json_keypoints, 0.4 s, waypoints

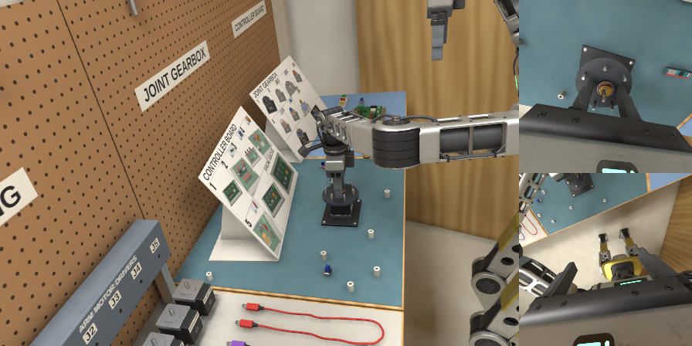R 274 53 440, 0 0 -100, 0 -100 0, 110. L 507 130 83, 0 0 -100, 17 -99 0, 42. Base. Camera 211 1042 728, 44 -75 -50, -90 -41 -18
{"right": {"points": [274.3, 53.2, 560.3, 274.3, 118.2, 440.3, 274.3, -11.8, 440.3]}, "left": {"points": [507.4, 130.3, 203.4, 512.6, 99.4, 83.5, 502.1, 160.3, 83.3]}, "base": [0.0, 0.0, 0.000]}

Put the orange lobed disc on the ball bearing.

{"right": {"points": [289.0, 32.2, 539.4, 290.5, 82.2, 419.4, 287.5, -17.7, 419.4]}, "left": {"points": [505.3, 133.0, 233.5, 510.3, 102.2, 113.6, 499.8, 163.0, 113.4]}}
